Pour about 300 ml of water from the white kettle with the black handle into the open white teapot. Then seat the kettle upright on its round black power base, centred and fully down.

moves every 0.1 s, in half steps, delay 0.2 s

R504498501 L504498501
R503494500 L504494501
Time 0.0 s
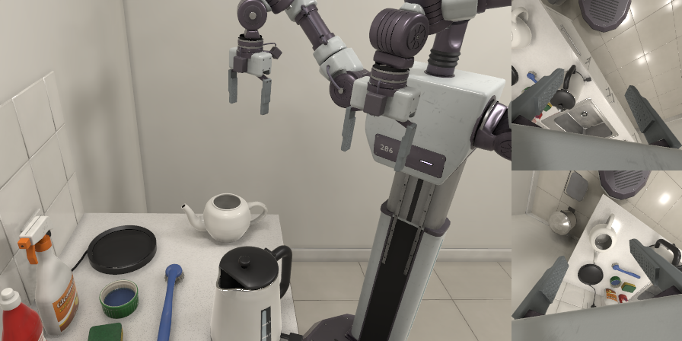C530 R500588496500600498573499432104e523515553 L561582420502600501574500433104e625499405

R503482500e497484497 L503482500e497484500
R504466501e497466497 L503466500e496468499
R504450501e500452497 L504450501e497454500
R504440501e504446495 L504442501e501450506
R504442501e502448494 L506444499e499452504
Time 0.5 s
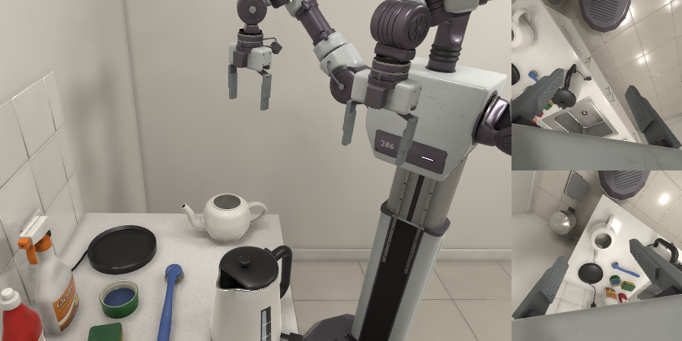C530 R500583496500600498573499432104e523512553 L561578420502600501574499433104e625496405

R506446499e501450496 L504448498e497452503
R504454498e497454497 L504454501e496456499
R503454500e497454497 L502454501e496454499
R503454500e497454497 L503454500e496454499
R504452501e497454497 L503452500e497454500
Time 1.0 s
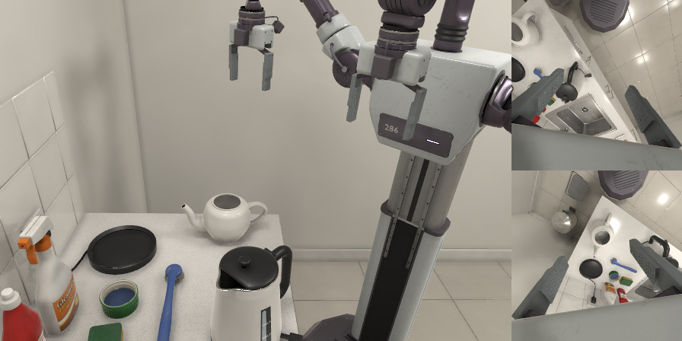C530 R500571496500600498573499432104e524500553 L561565420502600501574499433104e626484406

R504456501e496456499 L504458501e496456499
R504468501e490466500 L506470502e492462494
hold
hold
hold
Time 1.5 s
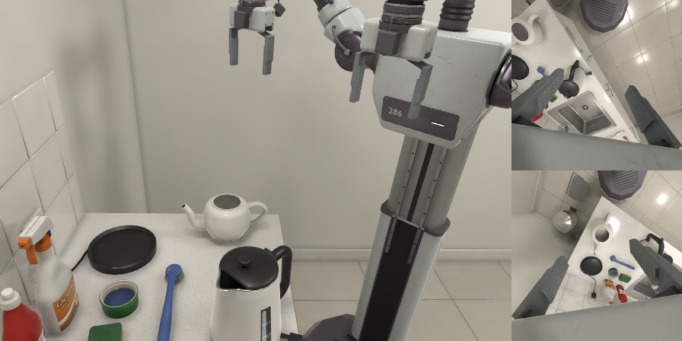C530 R500562496500600498573499432104e523489553 L561556421502600501574499433104e625474406

hold
hold
hold
R504498501
R501502498499496502500
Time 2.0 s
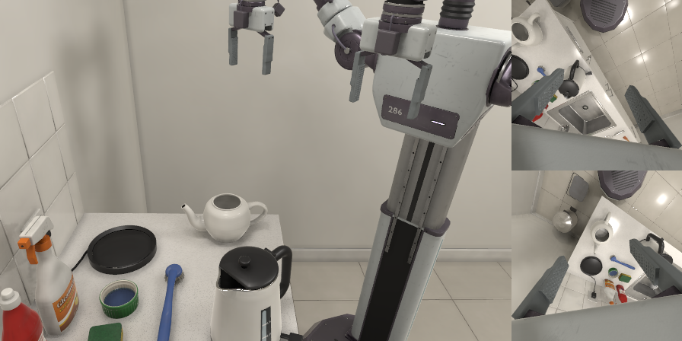C530 R500562496500600498573499432104e523489553 L561556420502600501574499433104e625473405

R496508499496490502500
R490512497493484502500e495512509
R485518496490478502500e493514512
R479522494489472504500e490518515
R479528491487468507500e486526520
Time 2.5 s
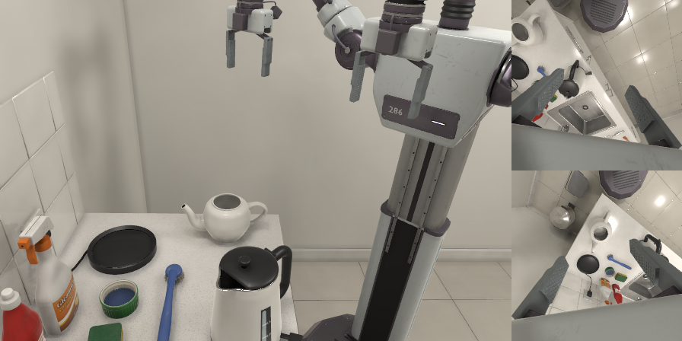C530 R498564495500600495578497438104e522491554 L561556420502600501574499433104e625473405

R474534487485462509500e485534521
R471538482483458512500e483538525
R468544479480452512500e481544526
R467548474479450516500e480548530
R467552468476446519500e479556529
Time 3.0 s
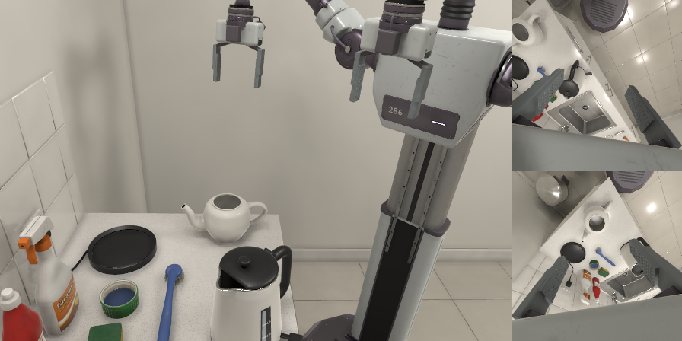C530 R491572493497598483593497465104e519497560 L561556421502600501574499433104e625473405

R469552462475444524500e476562529
R473554454473442530500e476568529
R475556449472442534500e476572527
R477554443473442537500e475578521
R479554437473444540500e473582517
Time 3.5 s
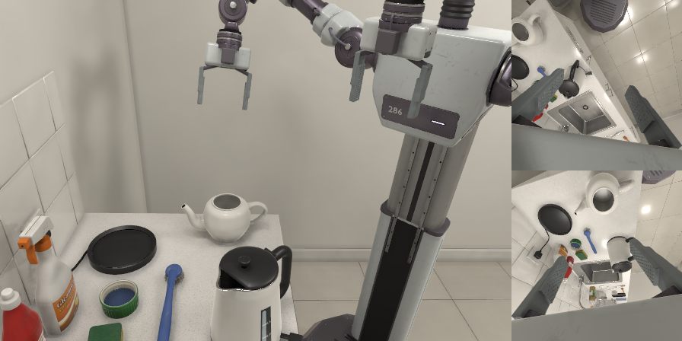C530 R483585485493592461599512510104e514511566 L561556421502600501574499433104e625473405

R484552431473446545500e473586511
R488550426474448551500e472588506
R493546422476452552500e473590501
R499542422477458556500e474594494
R505540421482462557500e473590486
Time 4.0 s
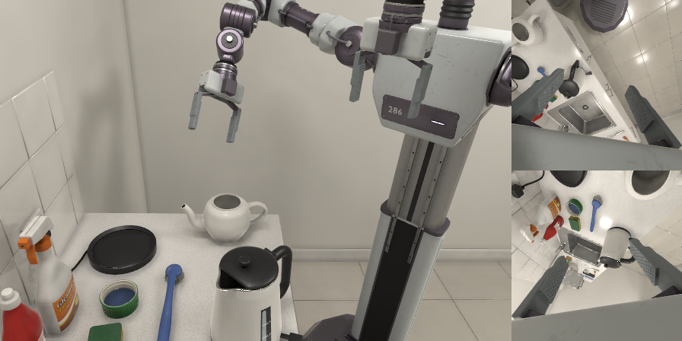C530 R478599469486577437574550545104e508530570 L561556421502600501574499433104e625473405

R509536422485466560500e472588480
R514536426489472558500e476590473
R517532429495476557500e475588464
R518528430500482560500e474586456
R520522428505484561500e474586443
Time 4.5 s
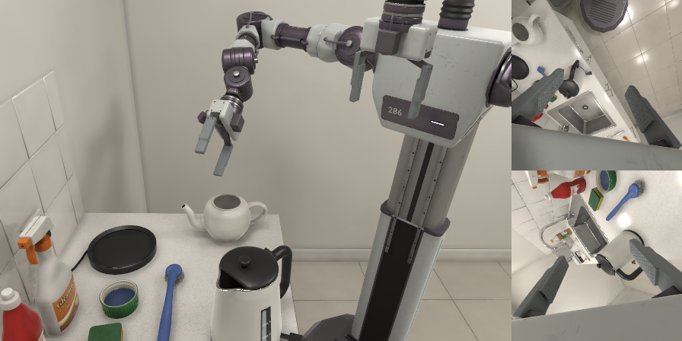C530 R478610451475558423528581552104e502551567 L561556420502600501574499433104e626473405

R525522435512488559500e476584437
R531520440517490555500e479578431
R537520445523490555500e479570424
R539518452526490550500e482560421
R544518458530490545500e483552419
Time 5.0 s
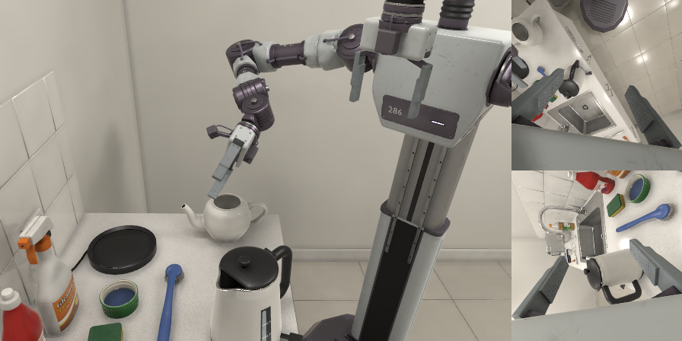C530 R483616435458549423481578560104e496571554 L561556420502600501574499433104e625473405

R546516465532488539500e486544422
R550518471534486538500e491538423
R549516478533486535500e494530425
R548516485536486532500e494524428
R546514488534486528500e495520434
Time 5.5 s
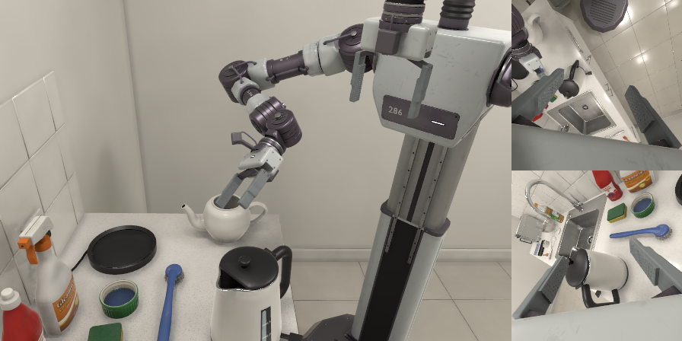C530 R493620426448551431452548573104e492583535 L561556420502600501574499433104e625473405

R542512493531488525500e498516439
R539512496529488521500e499512445
R535510498526488519500e501510452
R533510501523488516500e502508460
R527506501520490514500e501508467
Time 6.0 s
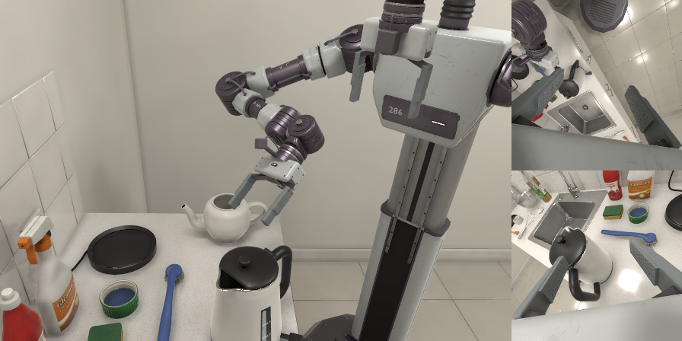C530 R502623424444557440436516575104e491587520 L561556420502600501574499433104e625473405

R522504502515494510500e501506473
R514502501511496506500e502506481
R509502502
hold
hold
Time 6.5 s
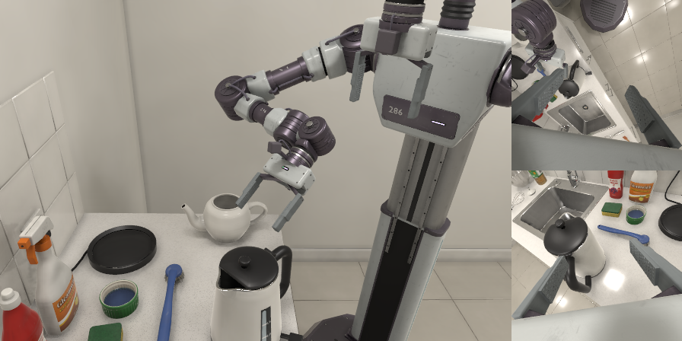C530 R506624424442560444431500572104e491588512 L561556421502600501574499433104e625473405

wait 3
R507498501
hold
R507498501
hold
hold
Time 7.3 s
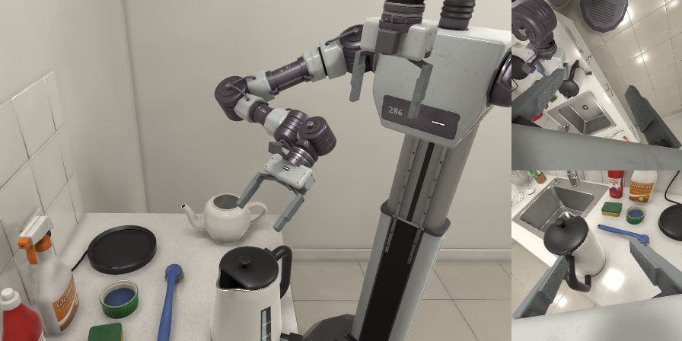C530 R507624424442560444431500572104e491588512 L561556420502600501574499433104e625473405

R510498498500500500460
R513498493500500500460
R521500486500500500460
R527504483500500500465
R535510479
R540514476501500498500
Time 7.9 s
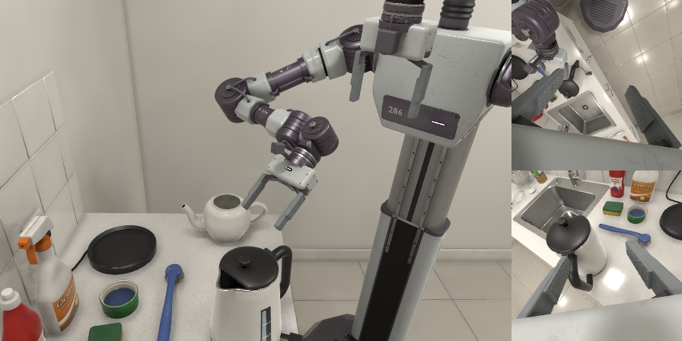C530 R508624423442560444431500572087e492589509 L561556421502600501574499433104e625473405

R539516475
R537520476
R535530477503500500500
R533542478504500498500
R525552482
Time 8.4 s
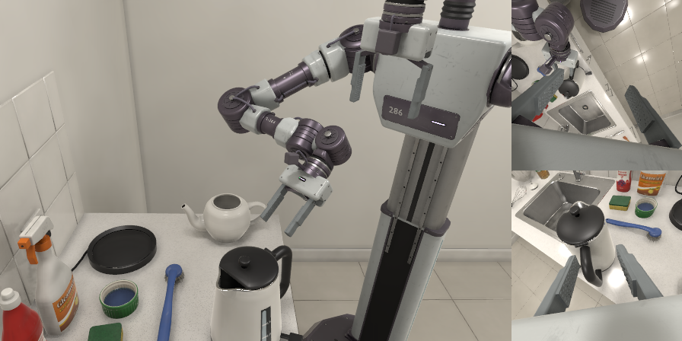C530 R516628417443561445431501572060e495593499 L561556420502600501574499433104e625473405

R517556488e506502477
R508554491e501494480
R502552494501500498500e500492484
R496548492e500494487
R495544491e500494487
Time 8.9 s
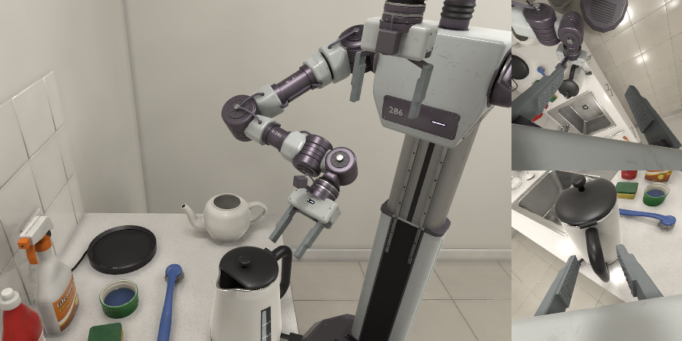C530 R521640412443562446431500572060e497594491 L561556420502600501574499433104e625473405

R493536489e502496488
R495530491e502498491
R496522492e502500494
R498516496e503502497
Re502504501
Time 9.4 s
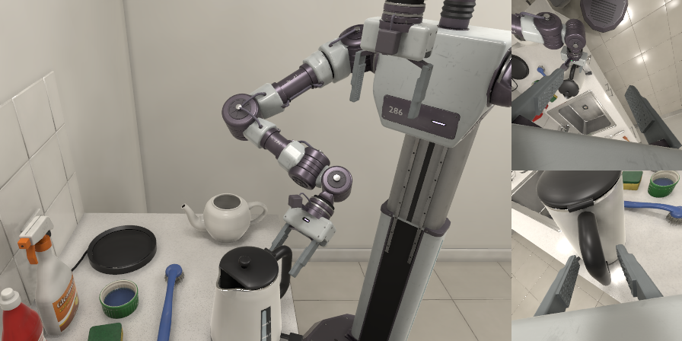C530 R519650410443563446431500572060e497592487 L561556420502600501574499433104e625473405

R502502501
hold
hold
hold
hold
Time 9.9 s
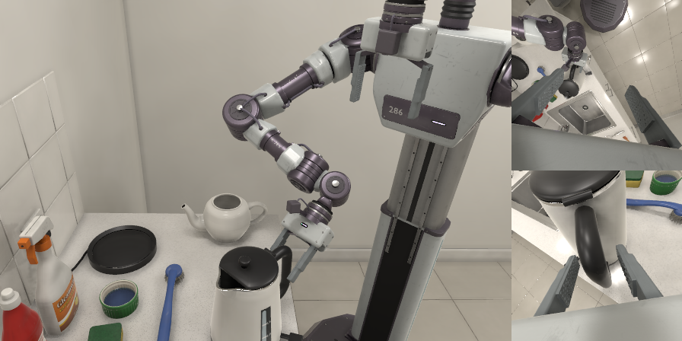C530 R518652409444563446431500572060e498592486 L561556420502600501574499433104e625473405

R502500501500500500469
R500502500
R498504496
R495504493
R494506492
R494506495
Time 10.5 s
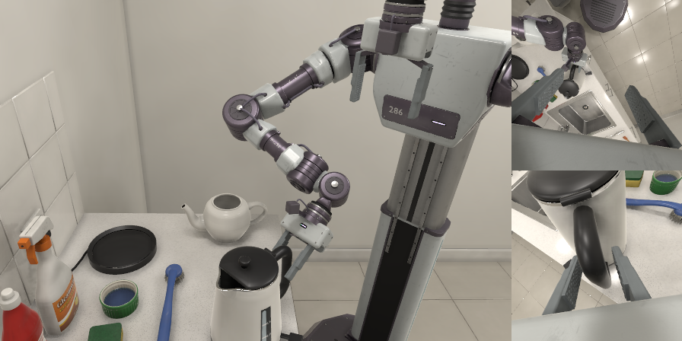C530 R518653409444563446431500572047e498592486 L561556420502600501574499433104e625473405

R495506493
R496504492
R495504493
R497504495
R495506493
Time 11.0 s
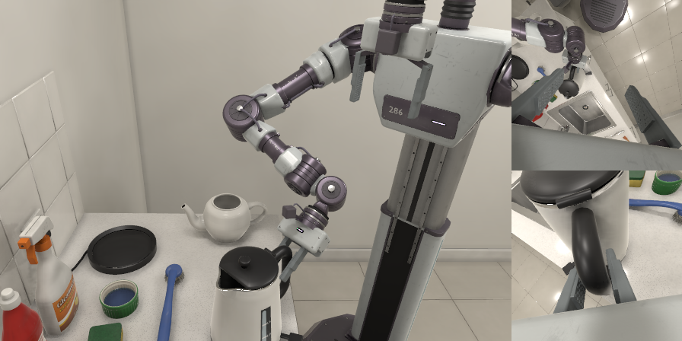C530 R516654407444563446431500572029e498593486 L561556420502600501574499433104e625473405

R497504495
R497502497
R498498499
hold
R500498500
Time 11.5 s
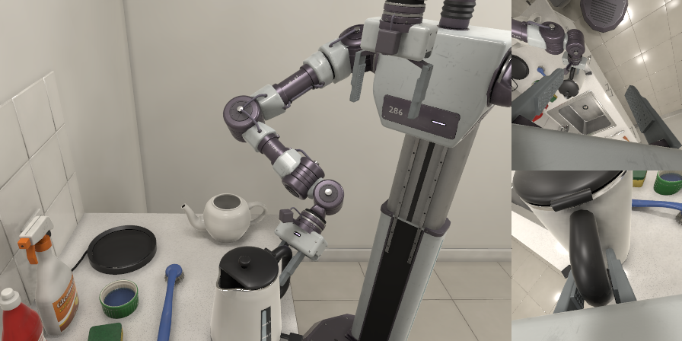C530 R514656405444563446431500572029e498593486 L561556420502600501574499433104e625473405

hold
R501498498
R501498498
hold
R500498500
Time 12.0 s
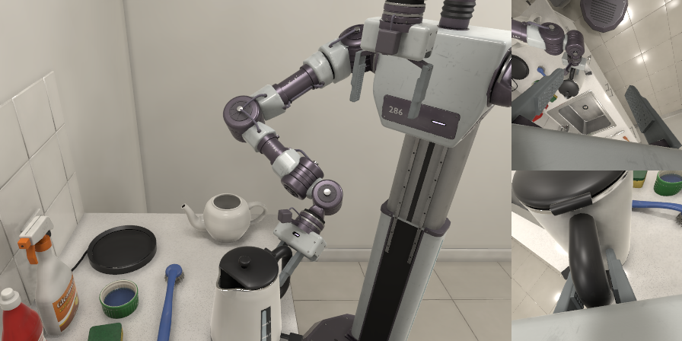C530 R514655405444563446431500572029e498593486 L561556420502600501574499433104e625473405

hold
R498498499
R502498501
hold
R504500501
hold
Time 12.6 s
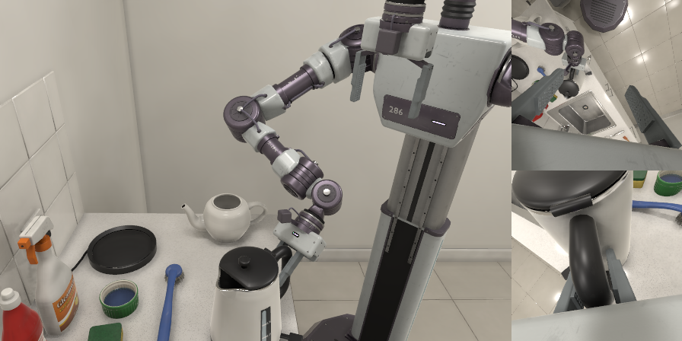C530 R513655405444563446431500572029e498594487 L562556421502600501574499433104e625473405

hold
hold
R500498500499498502500
R497498500
hold
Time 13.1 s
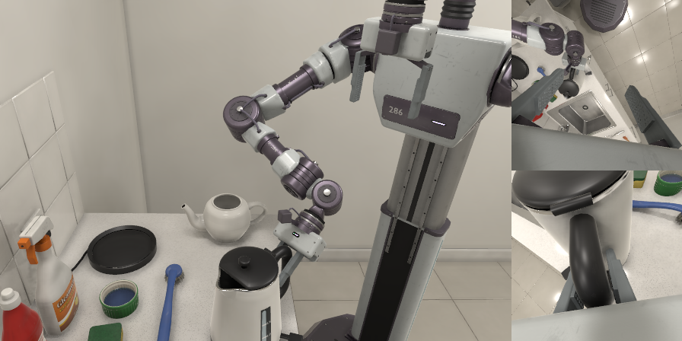C530 R514655405444563446431500572029e498593486 L561556420502600501574499433104e625473405

hold
hold
R500500500500500500471
hold
hold
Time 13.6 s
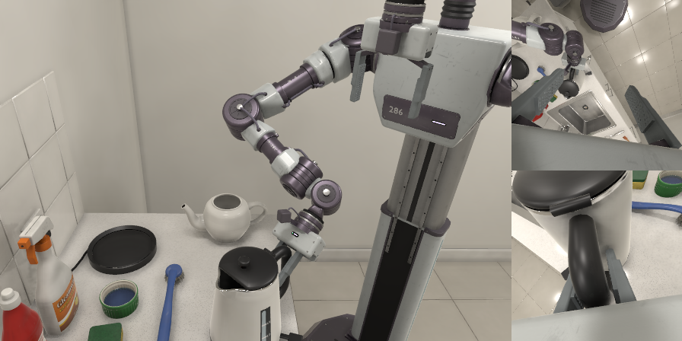C530 R513655405444562446430500572029e498592486 L561556420502600501574499433104e625473405

hold
hold
hold
hold
hold
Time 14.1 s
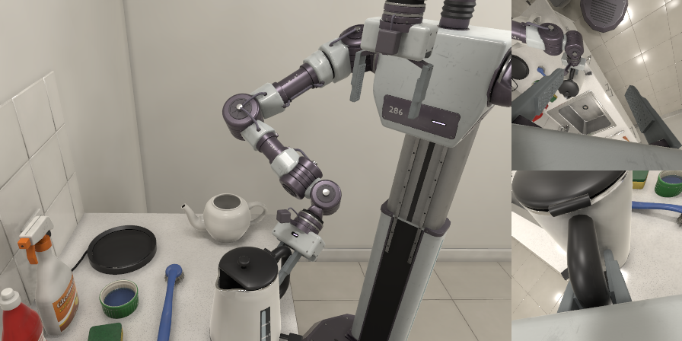C530 R513655404444562445430500572023e497592486 L561556420502600501574499433104e625473405

R503496500
R503494500
R503490500
R502486501
R504480501
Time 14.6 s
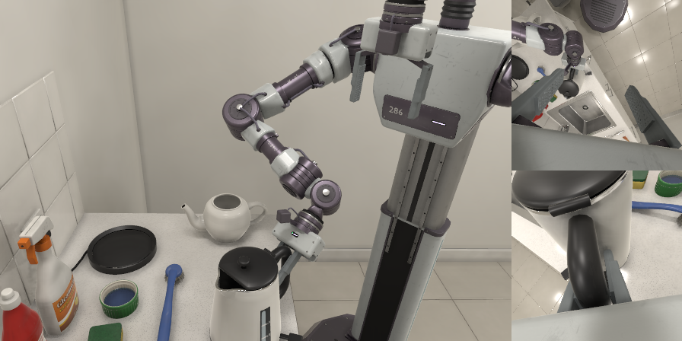C530 R513655404444563446430500572023e498592486 L561556420502600501574499433104e625473405

R505476504
R506468499
R507466501
R506466499
R505464497
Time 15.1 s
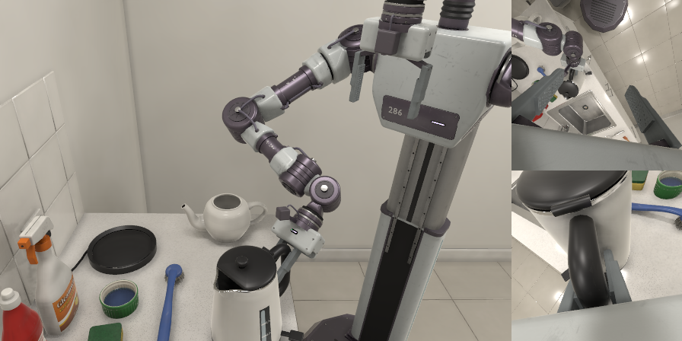C530 R513653405445564446430500572023e498596490 L561556420502600501574499433104e625473405

R505460494
R507466495
R505474497
hold
hold
